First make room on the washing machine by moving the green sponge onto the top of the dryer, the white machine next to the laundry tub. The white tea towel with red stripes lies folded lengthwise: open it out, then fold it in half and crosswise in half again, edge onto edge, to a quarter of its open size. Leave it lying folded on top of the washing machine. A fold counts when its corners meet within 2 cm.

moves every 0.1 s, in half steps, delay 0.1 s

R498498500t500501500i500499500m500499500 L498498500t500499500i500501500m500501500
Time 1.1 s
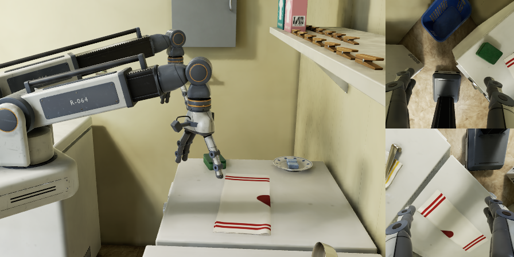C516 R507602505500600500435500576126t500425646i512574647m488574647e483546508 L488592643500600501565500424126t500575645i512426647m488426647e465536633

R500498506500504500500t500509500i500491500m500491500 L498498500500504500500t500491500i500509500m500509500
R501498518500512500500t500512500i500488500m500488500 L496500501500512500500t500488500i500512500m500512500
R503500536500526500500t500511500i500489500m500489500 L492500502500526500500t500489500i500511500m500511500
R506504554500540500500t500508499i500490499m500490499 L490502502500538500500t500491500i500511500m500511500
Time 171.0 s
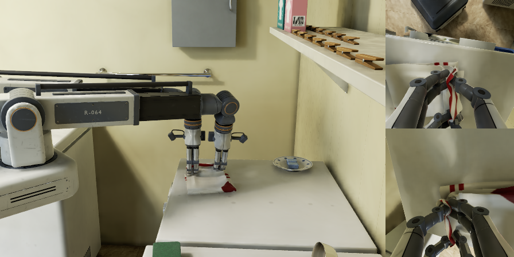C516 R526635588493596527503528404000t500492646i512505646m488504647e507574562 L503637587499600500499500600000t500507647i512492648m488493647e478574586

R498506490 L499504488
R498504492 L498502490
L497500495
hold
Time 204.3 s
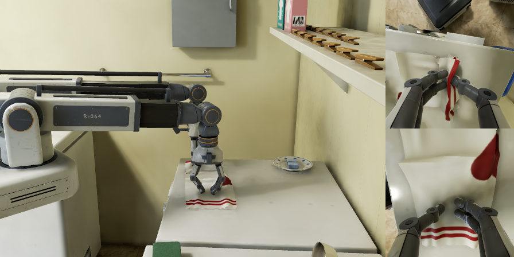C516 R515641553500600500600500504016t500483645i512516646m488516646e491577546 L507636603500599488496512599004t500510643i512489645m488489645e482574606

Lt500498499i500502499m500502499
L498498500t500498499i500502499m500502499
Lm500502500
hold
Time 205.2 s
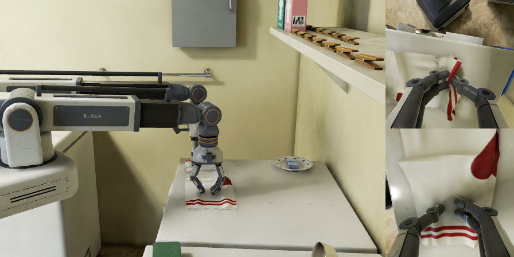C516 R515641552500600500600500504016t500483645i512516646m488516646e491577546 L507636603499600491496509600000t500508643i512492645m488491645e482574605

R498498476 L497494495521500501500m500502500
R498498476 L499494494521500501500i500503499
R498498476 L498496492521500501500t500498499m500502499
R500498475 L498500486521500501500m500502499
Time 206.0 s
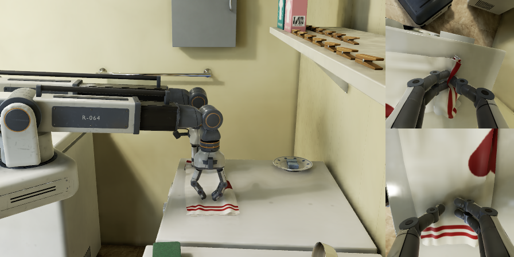C516 R516641542500600500600500504016t500483645i512516646m488516646e491577537 L507636598499598520496480598000t500507644i512492646m488492645e483575585

R499498473 L498506478510500499500
R499498473 L497504478506500500500
R497498474 L497504480
R497498474 L499504480
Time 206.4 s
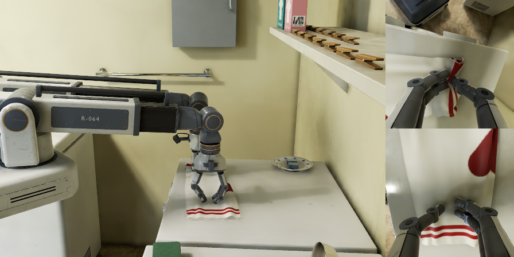C516 R516641537500600500600500504016t500483645i512516646m488516646e491577533 L507638594498597524496476597000t500507644i512492646m488492645e483577580

R500498475m500501501 L499504480
R499498482i500501501 L498502484
R499498488t500500501 L498500490
R499498494 L499498496
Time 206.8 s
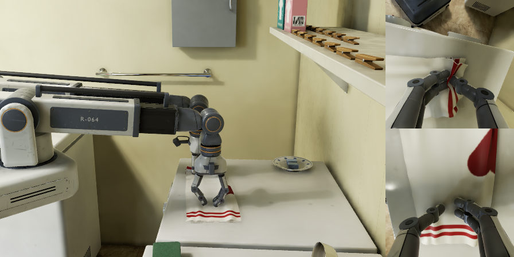C516 R516641532500600500600500504016t500483645i512516647m488516647e491577529 L507639590498597524496476597000t500507644i512492646m488492645e483578576

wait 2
Rm500501500
hold
Rt500500499
hold
L499498502
Ri500501499
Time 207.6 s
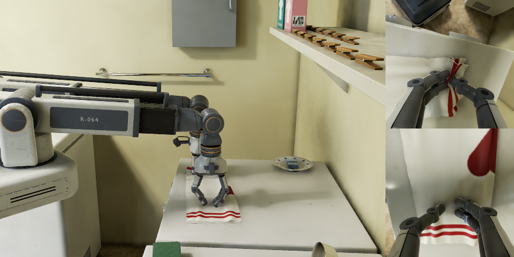C516 R516641532500600500600500504016t500483645i512516647m488516647e491577529 L507639590498597524496476597000t500507644i512492646m488492645e483578576

hold
hold
L496498501489500499500
Ri500500501 L497498503479500499500
Rt500501500i500499500m500498500 L497500505473500499500
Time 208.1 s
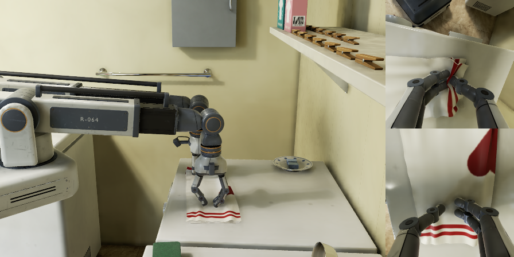C516 R516641532500600500600500504016t500483645i512517646m488516647e491577529 L507639590498598522496478598000t500507644i512492646m488492645e483578577

Rt500505499i500497499m500496499 L497504505471500499500
Rt500506498i500496498m500495498 L497506505473500499500
Rt500504499i500497499m500496499 L497504505477500500500
Rt500501500i500499500m500498500 L499500502487500499500
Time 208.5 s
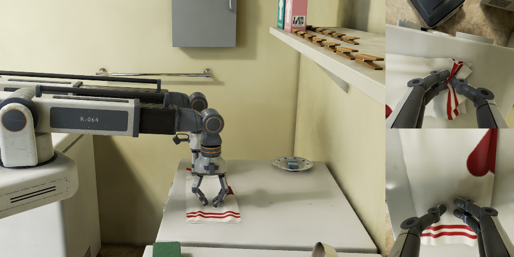C516 R516641532500600500600500504008t500488644i512514645m488512645e491577529 L507640590499600500496499600000t500507643i512493645m488492645e482578590

Rt500499501m500500501
Rt500498501i500501501 L499500502t500499500i500501500m500501500
L497500505t500504502i500497501m500497501
L498498507502500500500t500507502i500495501m500495501
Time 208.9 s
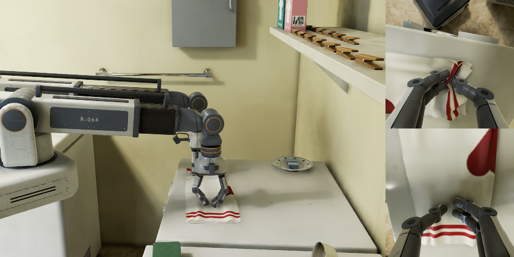C516 R516641532500600500600500504008t500487644i512514645m488511646e491577529 L507641591499600497496503600000t500507643i512493646m488492645e482578591

Rm500501500 L498498507t500509502i500493501m500494501
L498500507t500511502i500492501m500493501
Rt500499501 L498500507t500510501i500495500m500496500
L498500507t500511501i500495500m500494500
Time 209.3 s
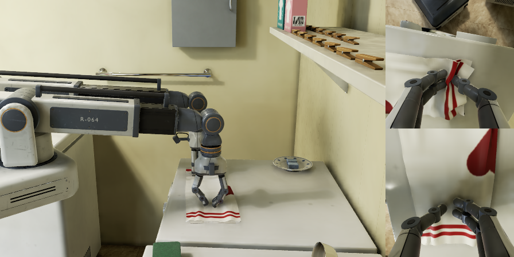C516 R516641532500600500600500504009t500487645i512514646m488512646e491577529 L507640592500600498496502600009t500513645i512487647m488486647e482578592

L498500507502500500500t500511501i500496500m500495500
L498500507t500511501i500495500m500495500
L500500506t500511501i500495500m500495500
L498500507t500509501i500496500
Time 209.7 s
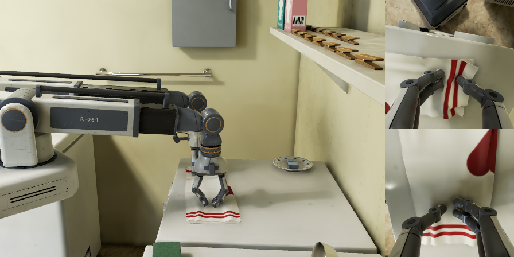C516 R516641532500600500600500504010t500486645i512514646m488512646e491577529 L507640593500600499496501600026t500524645i512481647m488480647e482578593

L498500507t500510500i500495500m500495500
L498502507i500496500
L498502507t500508500i500494500m500495500
L498500509
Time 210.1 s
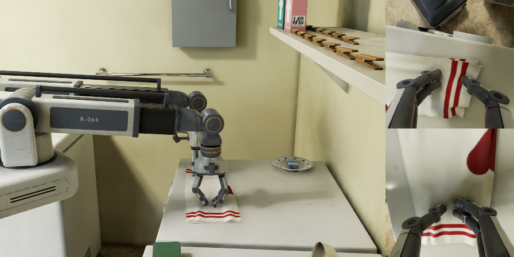C516 R516641532500600500600500504010t500486645i512514646m488512646e491577529 L507640594500600499496501600037t500531645i512476647m488476646e482578593

L498500509i500496500m500496500
L498500507i500501500m500500501
Lt500497500i500504499m500504499
Lt500494500i500507499m500506499
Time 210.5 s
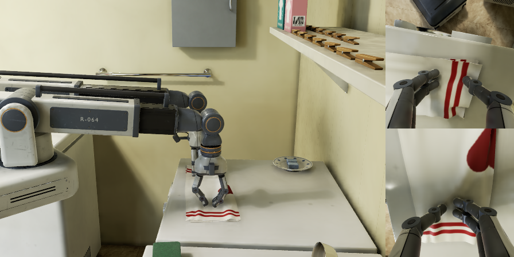C516 R516641532500600500600500504010t500486645i512514646m488512646e491577529 L507640595500600499496501600043t500533645i512473646m488473646e482578594

hold
Lt500495499m500504499
Lt500497500m500503500
Lt500499500
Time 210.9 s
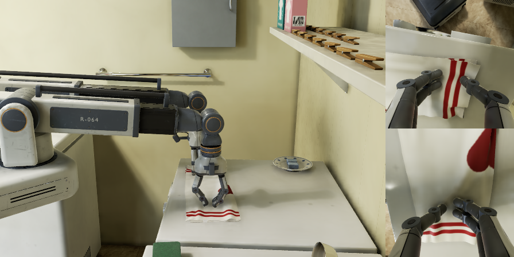C516 R516641532500600500600500504010t500486645i512514646m488512646e491577529 L507641596500600499496501600030t500526644i512479646m488479645e482578594

Li500501500
hold
R498490499t500499500i500501501m500501501
R497482497t500497500i500502501m500503501 Lt500501501i500500501m500500501
R491474490t500496500i500502500m500504500
R484470479i500502500m500504500
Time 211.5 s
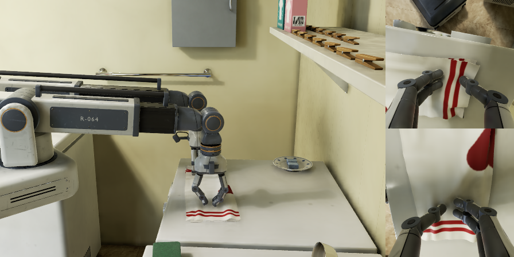C516 R516640532500600500600500504012t500485645i512515647m488513647e491576529 L507641596500600499496501600030t500526644i512480646m488480646e482578594

R472474464
R463482452
R457486445
R457488443
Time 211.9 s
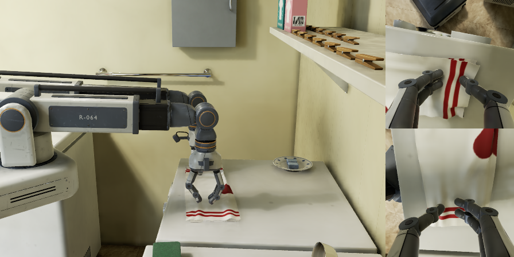C516 R510635523500600500600500504018t500482645i512517647m488517647e484572521 L507640596500600499496501600030t500527645i512480646m488480646e482578594

R465490453
R476492469
R486494485
hold
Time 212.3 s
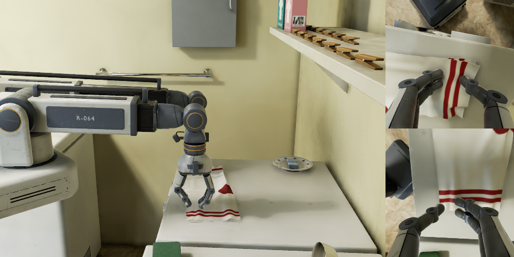C516 R504633515500600501600500504018t500482645i512517647m488517647e479571515 L507640596500600499496501600030t500527645i512480646m488480647e482578594

R498498499
hold
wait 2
R499498502
hold
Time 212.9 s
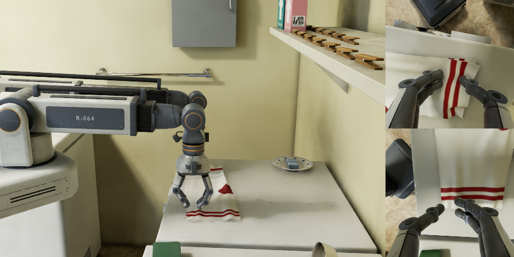C516 R503633514500600500600500504018t500482645i512517647m488517647e478571515 L507640596500600499496501600030t500527645i512480646m488480647e482578594

hold
hold
R499506502499500496500
R499516502500500494500
R499522502500500492500
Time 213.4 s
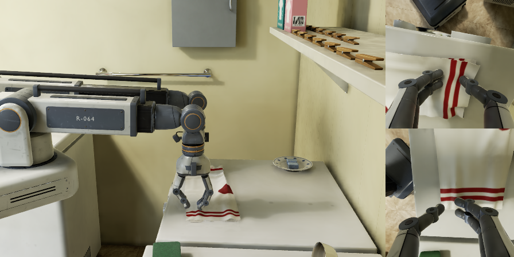C516 R503635515501600500600499504018t500482645i512517647m488517647e478572515 L507640596500600499496501600030t500527645i512480646m488480647e482578594

R499526502500500492500
R497524503500500494500
R497516503
R499510502500500498500
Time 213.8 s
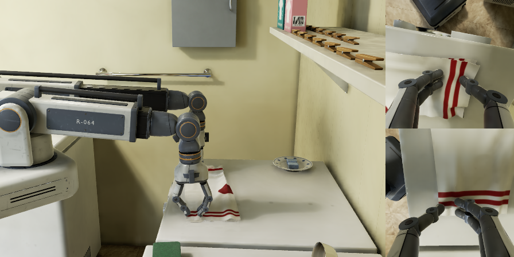C516 R503640515506600500600494504018t500482645i512517647m488517647e475576515 L507640596500600499496501600030t500527645i512480646m488480647e482578594

R498508500
R498504500
hold
hold
R504502499500496502500t500500501i500499500m500499500
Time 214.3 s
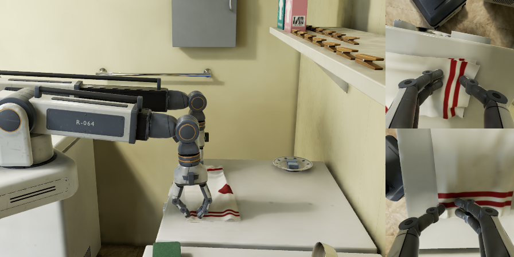C516 R503641515506600500600494504017t500483645i512517647m488517647e475577516 L507640596500600499496501600030t500527645i512480646m488480647e482578594

R506502499501492504500t500503499i500496499m500496499
R508502498500488508500t500505498i500495498m500495498
R508500500499486511500t500505499i500495499m500495499
R508498500498484515500i500497499
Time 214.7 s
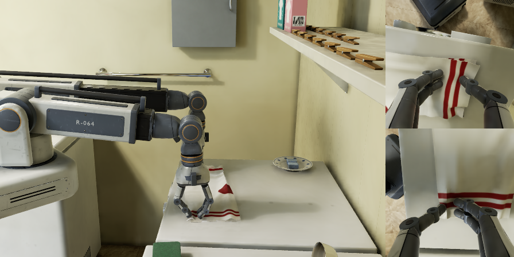C516 R504641515503600501600497509012t500485644i512514646m488514646e478577515 L507640596500600499496501600030t500527645i512480646m488480647e482578594

R506498500496484517500t500502500
Rt500502500i500498500m500499500
R500498500499496504500t500502499i500498500m500499500
Rt500502499i500498500
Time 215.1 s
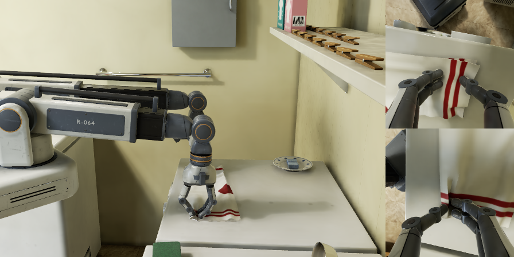C516 R506641515493600498598507519005t500488644i512511645m488510645e485578516 L507640596500600499496501600030t500527645i512480646m488480647e482578594

Rt500502499i500498500m500499500
hold
Rt500501500
R498498500501502498500i500499500
R498498499501516489500t500501500
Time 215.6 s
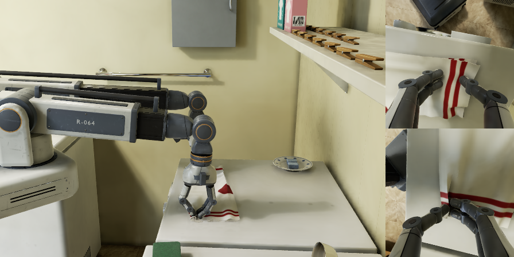C516 R506641515493600499598507519001t500491643i512509645m488509644e485578516 L507640596500600499496501600030t500527645i512480646m488480647e482578594

R497498497501530481500m500499500
R496498499502524475500i500499500
R496498501502510475500
R498498500500502484500
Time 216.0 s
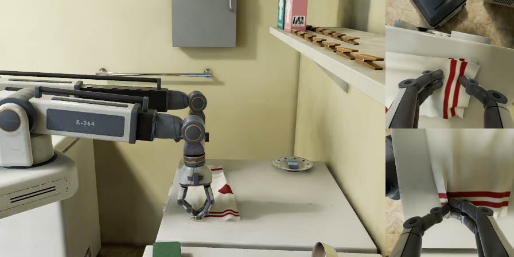C516 R506641515506600500600494504000t500492643i512508645m488508645e478577515 L507640596500600499496501600030t500527645i512480646m488480647e482578594

R502498500501500496500
R504500501t500498501i500502501m500502501
R506500500499500504500t500494502i500506501m500506501
R504498501499500504500t500491503i500509502m500509502
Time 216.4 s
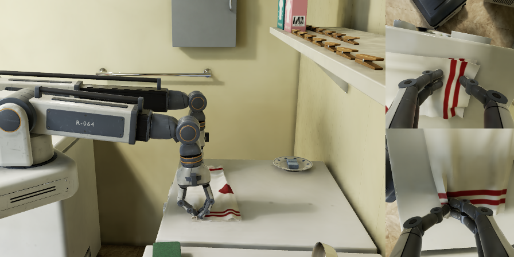C516 R506641515509600500600491504001t500491643i512509645m488509645e476577515 L507640596500600499496501600030t500527645i512480646m488480647e482578594

R506498500t500490503
R504500501500500502500t500488503i500507501m500507501
R504502501499500504500t500488502
R504502501t500485502i500506500m500506500
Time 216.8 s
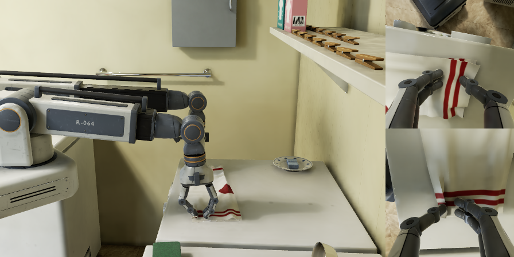C516 R508641515507600500600493504017t500484644i512518647m488518646e479577515 L507640596500600499496501600030t500527645i512480646m488480647e482578594

R504502501t500486502i500504500m500504500
R502502500500498502500t500484502i500506500m500506500
R502502500t500486502
R504502501t500485501i500505500m500505500
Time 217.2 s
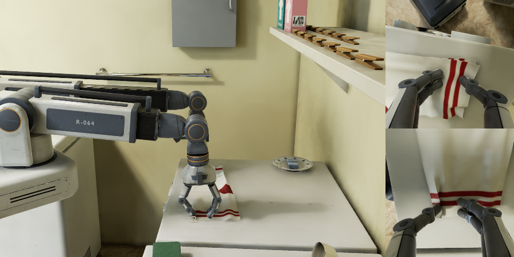C516 R509641515505600500600495505034t500472645i512523647m488524646e481577515 L507640596500600499496501600030t500527645i512480646m488480647e482578594

R504504501500500500500t500486501i500506500m500505500
R504504501t500488501m500505500
R504504501500500500500t500489501i500506500m500506500
R504504501500500500500
